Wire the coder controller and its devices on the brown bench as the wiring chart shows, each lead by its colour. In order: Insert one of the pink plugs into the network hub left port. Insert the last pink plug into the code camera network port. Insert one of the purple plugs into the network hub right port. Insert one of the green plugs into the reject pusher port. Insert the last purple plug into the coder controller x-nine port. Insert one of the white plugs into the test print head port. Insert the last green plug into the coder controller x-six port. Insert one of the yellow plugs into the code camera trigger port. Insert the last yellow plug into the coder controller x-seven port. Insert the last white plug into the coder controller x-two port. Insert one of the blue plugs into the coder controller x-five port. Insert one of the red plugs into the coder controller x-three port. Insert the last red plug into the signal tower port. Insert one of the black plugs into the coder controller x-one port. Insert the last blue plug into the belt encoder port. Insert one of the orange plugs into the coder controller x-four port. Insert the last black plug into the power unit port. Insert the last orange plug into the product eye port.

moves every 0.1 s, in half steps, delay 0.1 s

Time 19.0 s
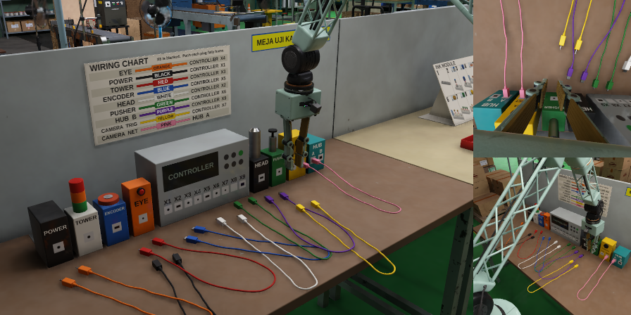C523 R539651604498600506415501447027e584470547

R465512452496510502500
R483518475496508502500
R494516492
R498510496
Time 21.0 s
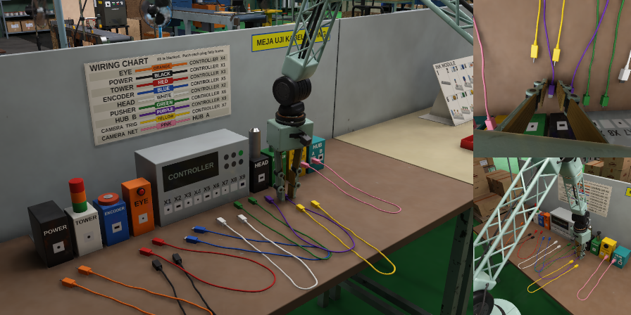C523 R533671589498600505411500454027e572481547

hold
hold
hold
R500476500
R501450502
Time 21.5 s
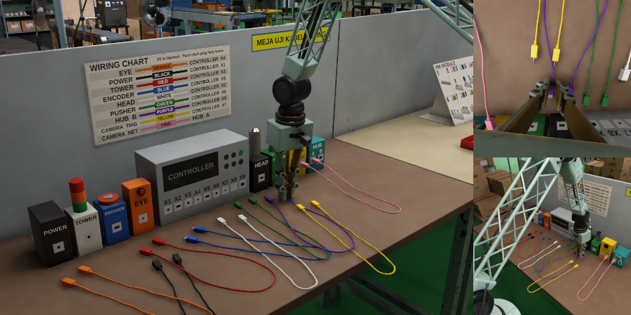C523 R533671589498600505411500454015e572481547

R503418503500498500500
R508404510500496500500
R529408529497494499500
R550426551497492499500
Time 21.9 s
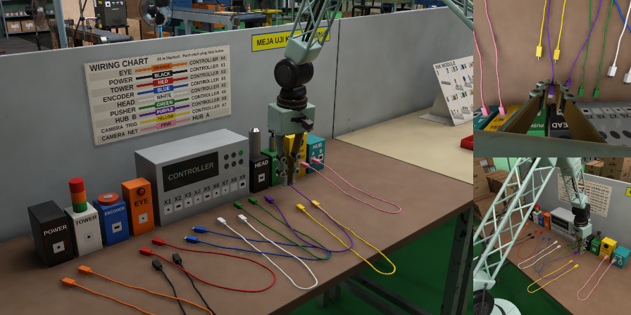C523 R534655590497600506412500453015e579469541

R566460570497492499500
R576482579499494498500
R581500583499494498500
R581502585501492497500
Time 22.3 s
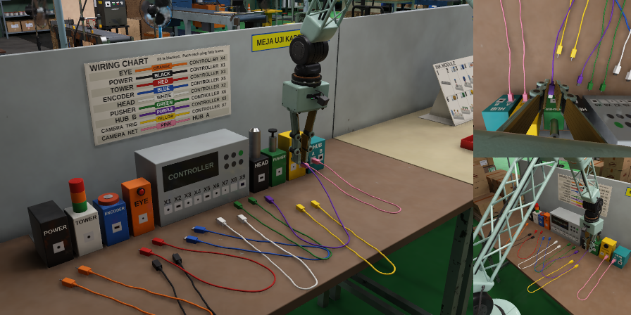C523 R547644603496600504415499448015e592464545

R581500583504492498500
R581500583504492498500
R581506583503492497500
R577514580501494497500
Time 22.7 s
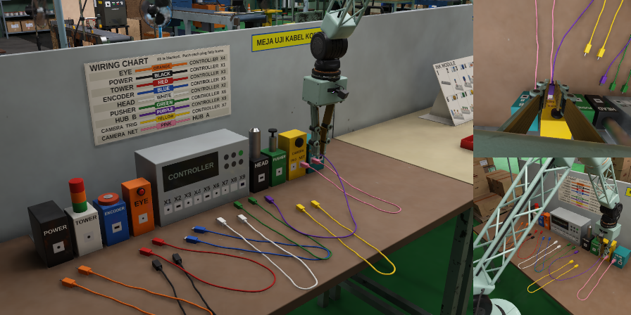C523 R564645621496600504418499443015e603466556

R562536570504494498500
R544556553504494498500
R522562532
R506552515504498498500
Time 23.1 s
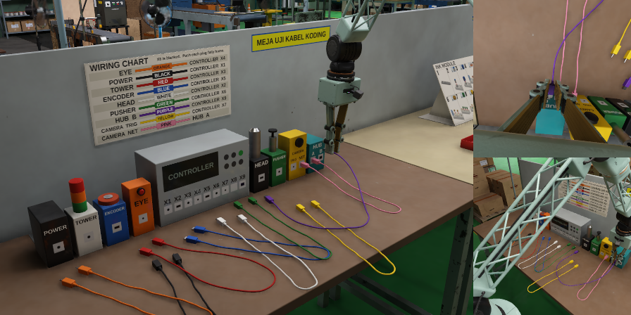C523 R578651635496600502421498439015e611474568

R496532506
R490518506
R492508506
R494504507
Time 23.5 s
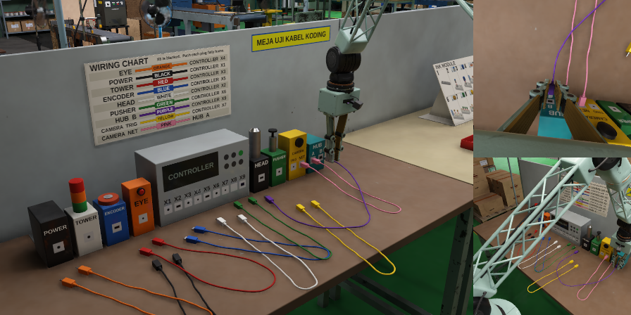C523 R578659638497600504422500438015e609479572

hold
R499500503
hold
R498500501
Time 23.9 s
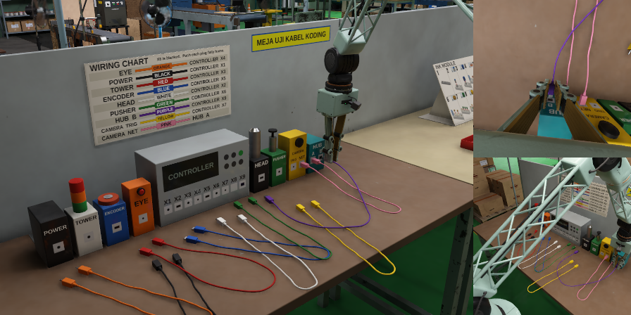C523 R577660639497600504421500438015e609480572

hold
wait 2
R497500503
R494502507
R492502508
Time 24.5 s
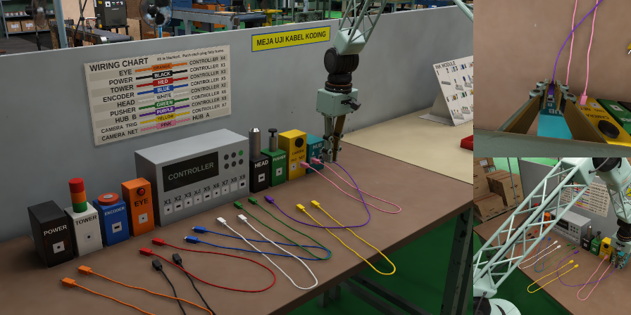C523 R576660639497600504421500438015e609480572

R490500508
R493498509
R493500509
R491500510
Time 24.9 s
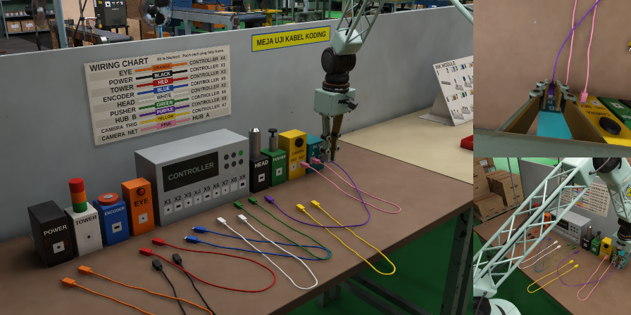C523 R575660641497600503421500438015e608482573

R490500513
R490500513
R488500514
R491500510
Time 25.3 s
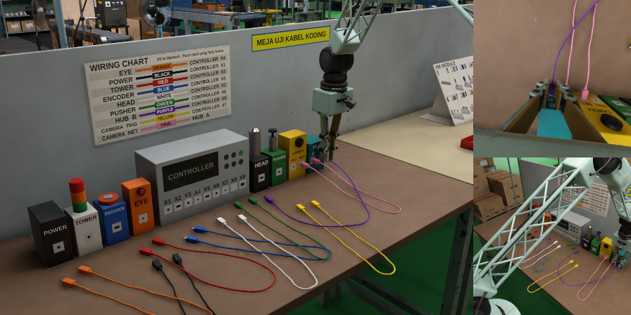C523 R574660643497600503421500438015e607483573

hold
hold
R497500503
R500500500503500501514
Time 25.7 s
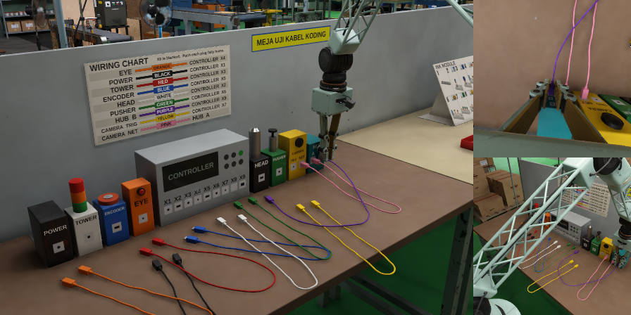C523 R574660643497600503421500438015e607483574

R500500500503500501508
R500500500
hold
R502498499
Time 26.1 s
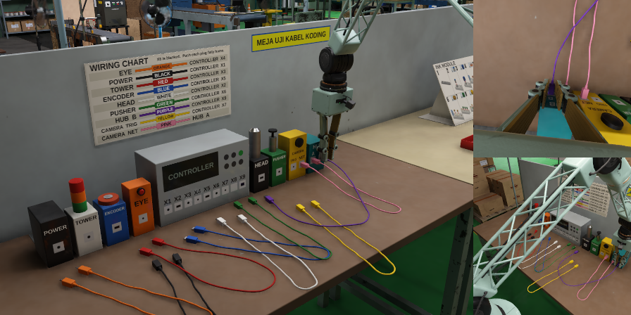C523 R573660643497600504421500438023e607483573

R503482497
R498462490500500500504
R477456471
R452464448
